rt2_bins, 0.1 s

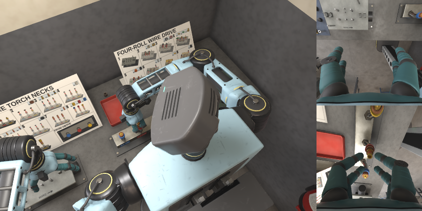R 354 55 163, 0 0 -100, -99 -16 0, 23, tips 19 -20 131, 19 19 131, -19 19 131, -19 -19 131. L 244 375 333, 0 0 -100, 0 -100 0, 112, tips 19 66 131, 19 -66 131, -19 -66 131, -19 66 131. Base. Camera -88 165 1079, 45 -23 -86, -49 -87 -2

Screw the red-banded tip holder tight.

0 126 127 128 128 128 162 202 128 128 128 128 128 128 128 128 128 128 128 128 128 128 128 128 128 128 0 128 128 128 128 128 128 128 128 128 128 128 128 128 128 128
